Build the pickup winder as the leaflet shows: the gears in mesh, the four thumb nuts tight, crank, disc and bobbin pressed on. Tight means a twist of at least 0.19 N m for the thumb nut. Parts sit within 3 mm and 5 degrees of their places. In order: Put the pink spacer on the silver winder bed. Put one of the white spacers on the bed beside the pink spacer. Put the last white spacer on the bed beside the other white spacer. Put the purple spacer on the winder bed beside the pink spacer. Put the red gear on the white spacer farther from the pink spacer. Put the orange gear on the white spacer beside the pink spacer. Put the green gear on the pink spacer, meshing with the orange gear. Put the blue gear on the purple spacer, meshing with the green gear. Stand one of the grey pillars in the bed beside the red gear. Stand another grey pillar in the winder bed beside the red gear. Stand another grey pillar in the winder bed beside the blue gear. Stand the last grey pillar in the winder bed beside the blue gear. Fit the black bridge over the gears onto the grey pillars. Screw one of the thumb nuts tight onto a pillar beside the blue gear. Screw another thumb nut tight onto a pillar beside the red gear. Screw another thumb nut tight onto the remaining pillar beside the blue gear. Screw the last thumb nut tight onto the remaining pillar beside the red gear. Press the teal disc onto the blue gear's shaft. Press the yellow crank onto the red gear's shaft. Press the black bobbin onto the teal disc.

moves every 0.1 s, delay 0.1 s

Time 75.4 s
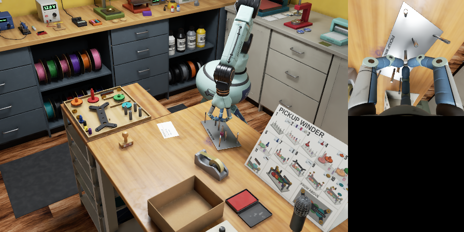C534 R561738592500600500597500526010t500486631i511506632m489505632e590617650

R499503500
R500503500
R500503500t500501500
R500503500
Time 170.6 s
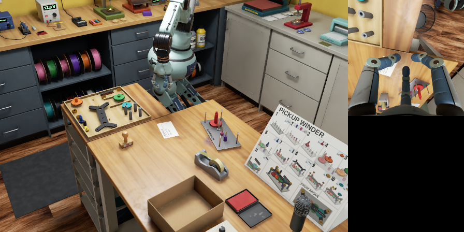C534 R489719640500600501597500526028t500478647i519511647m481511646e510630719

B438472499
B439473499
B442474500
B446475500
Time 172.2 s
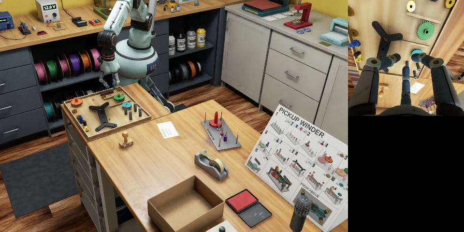C534 R425719644500600501597500526028t500478647i519511647m481511646e447630723

R483503502
R470504505
R460505507
R457506507
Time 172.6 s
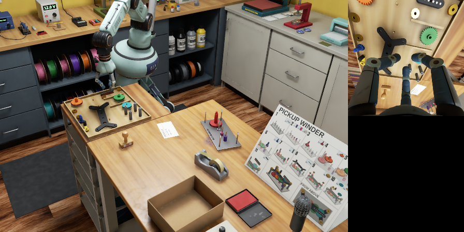C534 R416721645500600501597499526028t500478647i519511647m481511646e441631723

R457507507
R457507507
R457506506
R456506506
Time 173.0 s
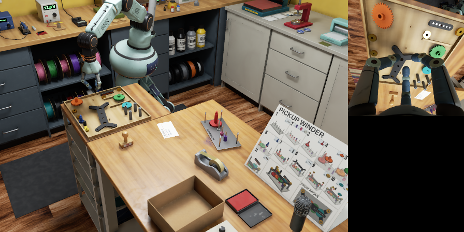C534 R399723648501600501597499526028t500478647i519511647m481511646e433634723

R456507506500499500500
R457507507
R460507508
R475509505
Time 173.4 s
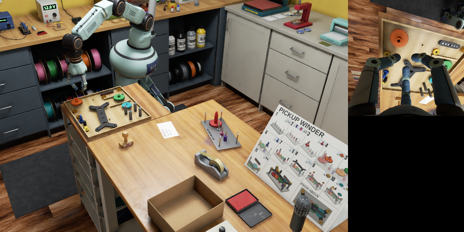C534 R378726651501600501596499527028t500478647i519511647m481511646e419642722

R491511502
R500512500
R501513500
R500513500
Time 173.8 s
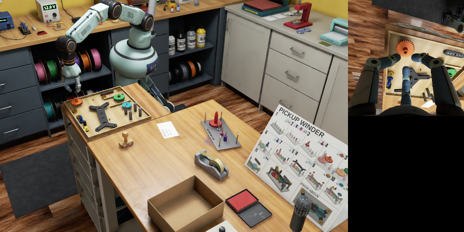C534 R374730652501600501596499527028t500478647i519511647m481511646e418644722

R500512500
R500508500
R500504500
R500502500
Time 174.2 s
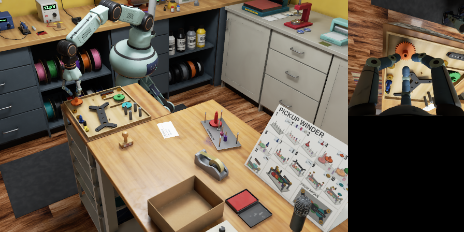C534 R374735652501600501596499527028t500478647i519511647m481511646e418646721

hold
R500501500
hold
hold
hold
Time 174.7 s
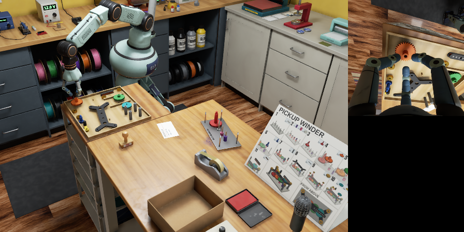C534 R374736652501600501596499527028t500478647i519511647m481511646e418646721

hold
R500501500
R500503500
R499504500
R499504499
R500506499
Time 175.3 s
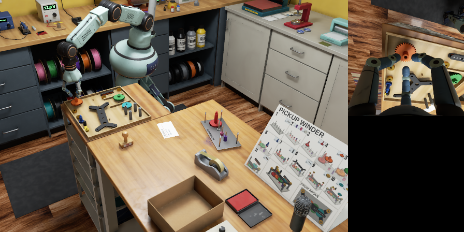C534 R373737651501600501596499527028t500478647i519511647m481511646e417647721

R500509500
R500511500
R500511500
R500510500
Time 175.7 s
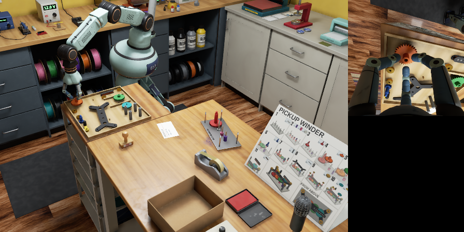C534 R374742651501600501596499527028t500478647i519511647m481511646e417649720

R500509500
R500506500
hold
hold
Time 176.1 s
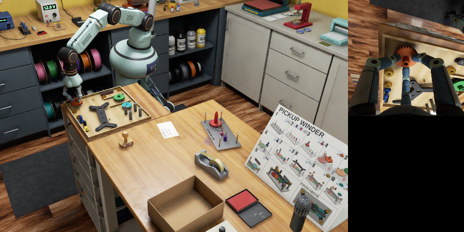C534 R374744651501600501596499527028t500478647i519511647m481511646e417650719

hold
Rt500505500i495497500m504498500
hold
Rt500505500i495497500m504498500
Rt500505500i495497500m504498500
Rt500505500i495497500m504498500
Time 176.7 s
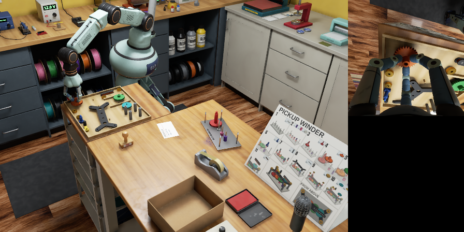C534 R373744651501600501596499527019t500483647i515509647m484509646e417650719

Rt500505500i495497500m504498500
Rt500501500i498499499m500499500
Rt500507496i491494494m508495495
Rt500513493i484490489m515491490
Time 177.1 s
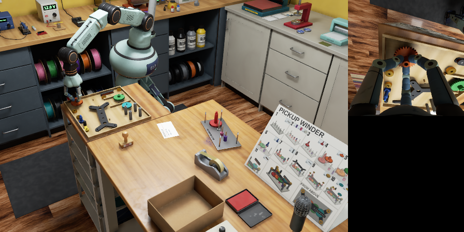C534 R373744651501600501596499527013t500486648i512507648m486508647e417650719

Rt500517491i479488486m520489487
Rt500516491
hold
hold
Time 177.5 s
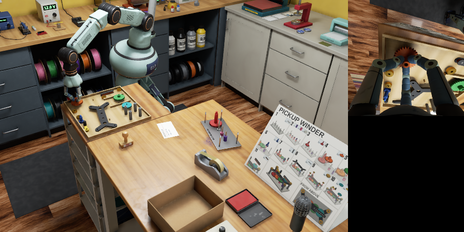C534 R374744651501600501596499527010t500487646i511506646m488507646e417650719

R500498500
R499496500
R499493500
R500491500
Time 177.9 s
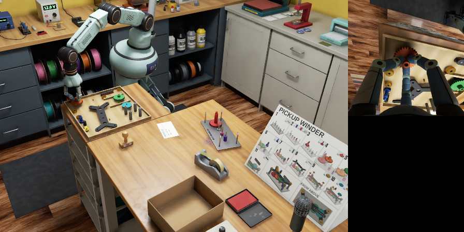C534 R373744651501600501596499527010t500488646i511506646m488508646e417650719

R500490500
R500489501
R500480501
R500470500
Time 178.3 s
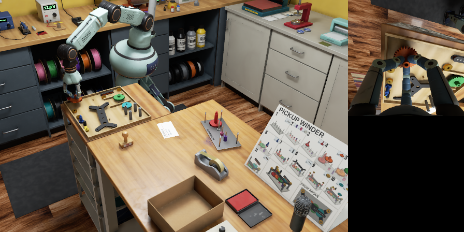C534 R373738652501600501596499527010t500488646i511506646m488508646e417647721

R501465499t500514492i479491487m518487488
R503467501
R514476511496500501500
R528486522493500502500
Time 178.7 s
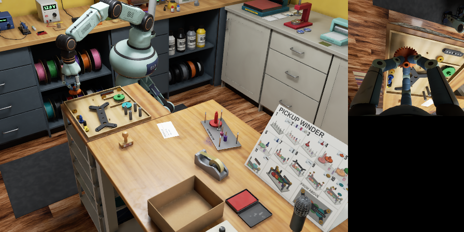C534 R374725652500600500596500527010t500488646i511506646m488508646e421637725

R536490527491500502500
R537492528491500501500
R536492527491500501500
R536492526492500501500
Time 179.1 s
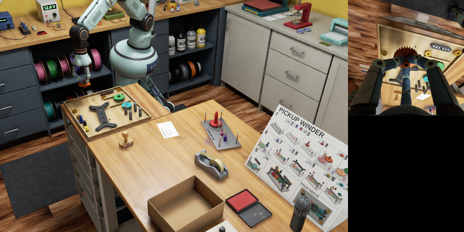C534 R389720663498599486596506526010t500488646i511506646m488508646e435616738

R537492526492500502500
R536492525492500502500
R535491525491500501500
R533491524491500501500i479492487
